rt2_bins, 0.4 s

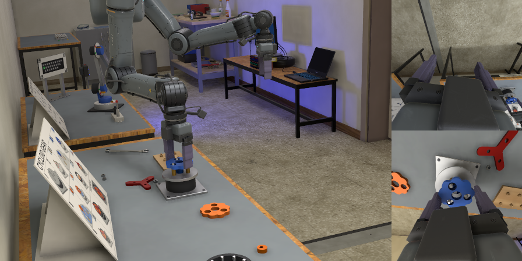R 174 -520 943, 0 1 -100, -57 82 1, 81. L 539 -4 1089, 0 0 -100, 0 -100 0, 94. Base. Camera 168 -2047 1488, 4 96 -28, 100 -6 -7

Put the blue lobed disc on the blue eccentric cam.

0 127 126 125 132 128 128 62 128 128 128 128 128 128 0 128 128 128
